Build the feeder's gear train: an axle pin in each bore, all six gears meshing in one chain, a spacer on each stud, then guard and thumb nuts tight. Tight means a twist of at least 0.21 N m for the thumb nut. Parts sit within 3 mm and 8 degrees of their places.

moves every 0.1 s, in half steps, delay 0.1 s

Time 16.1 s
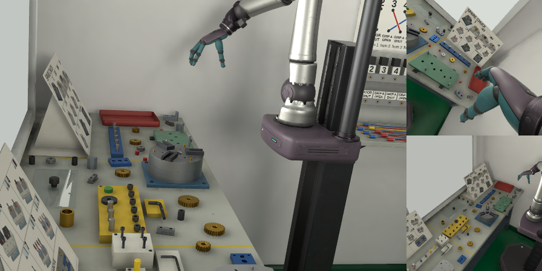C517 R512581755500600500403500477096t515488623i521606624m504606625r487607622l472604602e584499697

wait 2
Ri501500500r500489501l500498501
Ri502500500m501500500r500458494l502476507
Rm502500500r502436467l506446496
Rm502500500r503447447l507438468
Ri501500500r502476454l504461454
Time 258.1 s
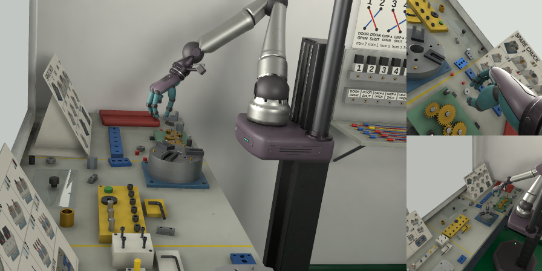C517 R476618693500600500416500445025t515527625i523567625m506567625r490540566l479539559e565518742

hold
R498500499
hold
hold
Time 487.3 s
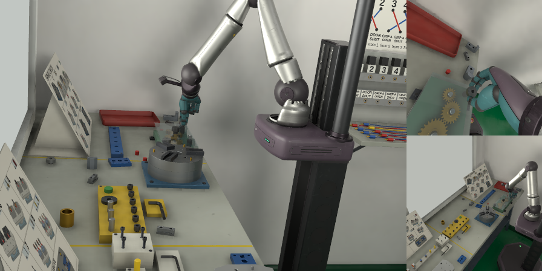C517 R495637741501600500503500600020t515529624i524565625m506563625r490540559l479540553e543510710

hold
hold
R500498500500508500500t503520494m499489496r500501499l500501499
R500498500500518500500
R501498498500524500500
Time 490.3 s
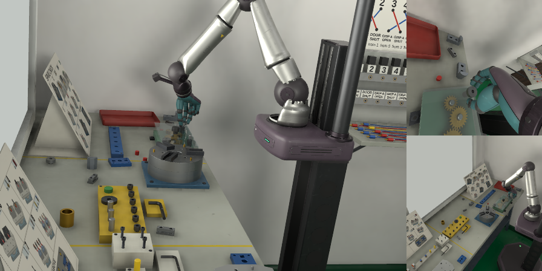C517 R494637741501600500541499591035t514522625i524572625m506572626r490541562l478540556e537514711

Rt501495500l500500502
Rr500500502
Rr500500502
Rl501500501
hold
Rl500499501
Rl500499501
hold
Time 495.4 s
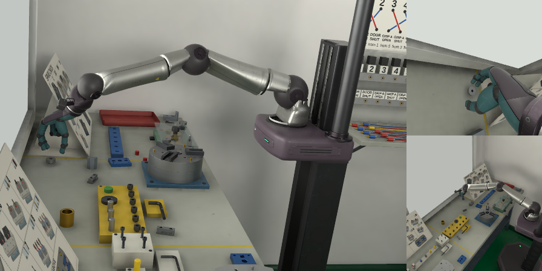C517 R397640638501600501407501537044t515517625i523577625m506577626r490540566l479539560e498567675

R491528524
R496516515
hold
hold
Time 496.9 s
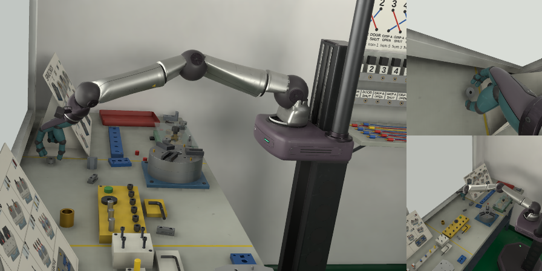C517 R395647644501600500407501537044t515517625i523577625m506577626r490540566l479539560e497571677

R500518503
R502514501
hold
hold
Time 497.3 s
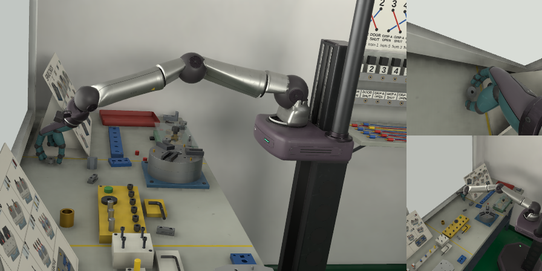C517 R395650644501600500407501537044t515517625i523577625m506577626r490540566l479539560e497573677

hold
hold
Rt500505500i500495500m500494500
hold
Rt500505500i500495500
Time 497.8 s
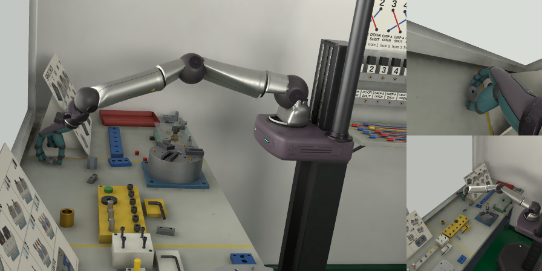C517 R395650644501600500407501537040t515519625i523574625m506574626r490540566l479539560e497573677

Rt500505499i500498500m500498499r500500499l500500499
Rt501509498i500496499m500496498r500500498l500500498
Rt500504500i500495500m500495500r500501500l501500500
Rr500500501l500500501
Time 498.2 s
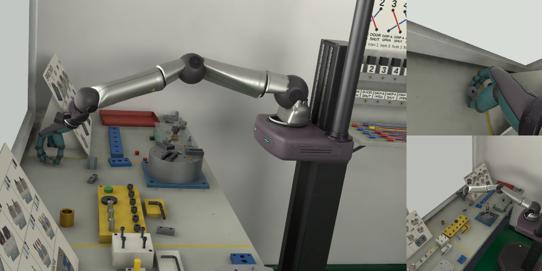C517 R395650644501600500407501537027t515527623i523570625m506569624r490540565l478539559e497573677

Rt499501501i500497501m500497501
Rt500503500i500502500m500495500
Rt500505500m500495500
Rt500503499i500497499m500499499
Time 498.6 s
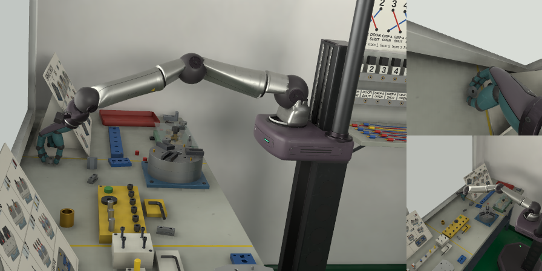C517 R395650644501600500407501537024t515527625i524568626m506565626r490540566l478539560e497573677

Rt501508498i500493499m500497498r500501498l501500498
Rt501514496i499490498m500494497r500500497
Rt501515495m500492497l501501497
Rt501512497i499494499m500494498r500500497l501500497
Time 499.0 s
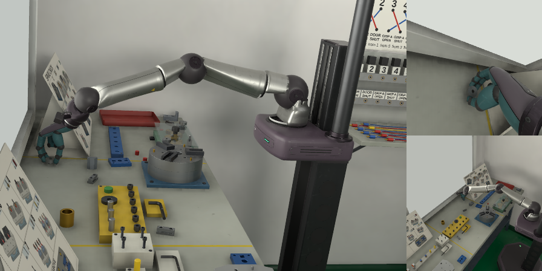C517 R395650644501600500407501537021t515529624i524566625m506564625r490540564l479539558e497573677

Rm500495498r500500497
Rr500500497l500500498
Ri499493498r500500497l500500498
hold
Rr500501497l500501498
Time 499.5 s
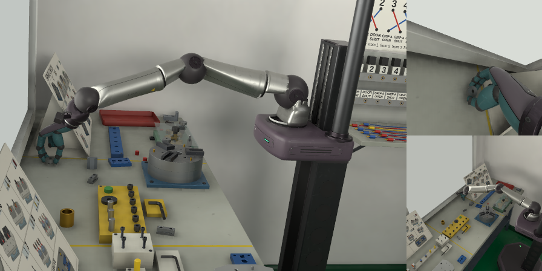C517 R395650644501600500407501537021t515529624i524566626m506564625r490540561l479539555e497573677

hold
R503490500
R504482498r500501498l500501498
R508468491
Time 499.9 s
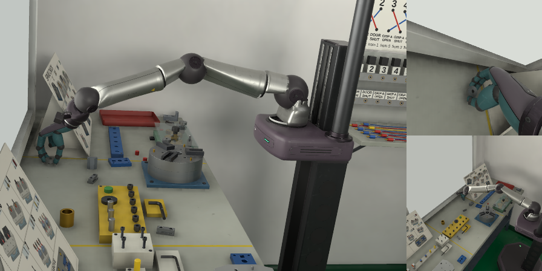C517 R395650644501600501407501537021t515529624i524566625m506564625r490541558l479540553e497573677

R511458483
R519448474r499501499l500501499
R528442466500498500500
R545434467500496500500e519428502
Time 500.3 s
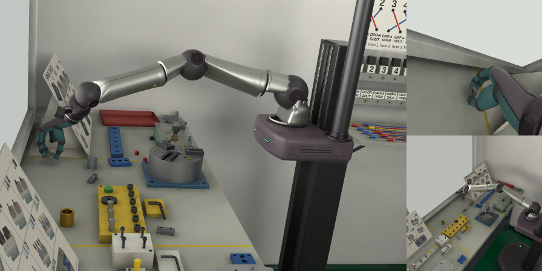C517 R397643641501600500407501537021t515529624i524566625m506564625r490542556l478542551e498567676

R562430476500492500500e526406516
R579428490500490500500
R590428501500488500500
R597434515500484500500t502513496i499493498r500501500
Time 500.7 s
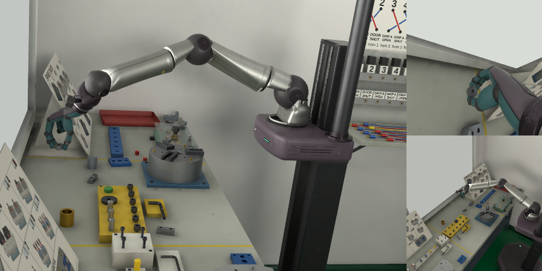C517 R404634636500600500406500533021t515529624i524566625m506564625r490542556l478542551e501555679

R598440526498482499500t502515496i499492498m500494498
R597454546498480499500t502517495i499491497m500493497
R597466562500478497500
R595474573500476497500
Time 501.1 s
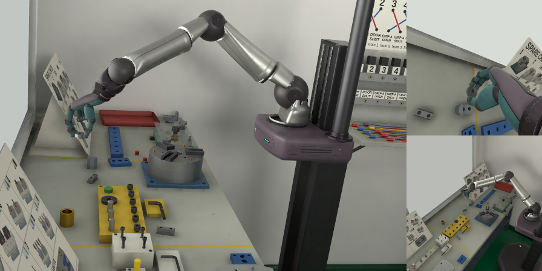C517 R419624640500600500403500525021t515529624i524566625m506564625r490543556l478542551e510537688

R594478578501476498500m500493498
R593478579500476500500
R591480581498476499500
R591480581498476499500t502515496i498492498m499494498
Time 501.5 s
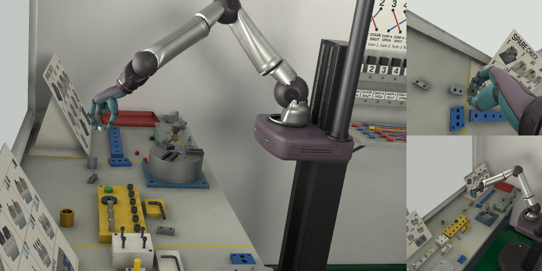C517 R436620653500600501400500510020t515529624i524565625m507564625r490543556l478542551e525521703

R591480578498476499500t502516495i498491498m499493497
R592480576501476498500
R594482575501476498500t502513496i499492498m500495498e595454539
R597490575501476498500t502515496i499491498m500494498
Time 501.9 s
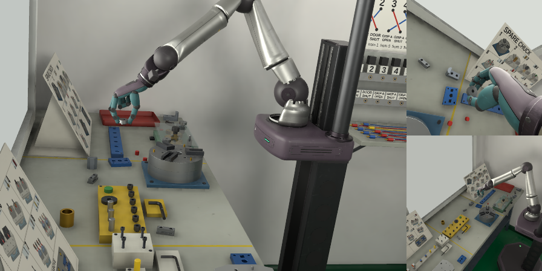C517 R449617664500600500400500498020t515529624i524566625m506564625r490543556l478542551e536514710

R597496575498476499500t502516495i499490497
R598500576498478499500
R597502575498478499500
R597504575500476500500
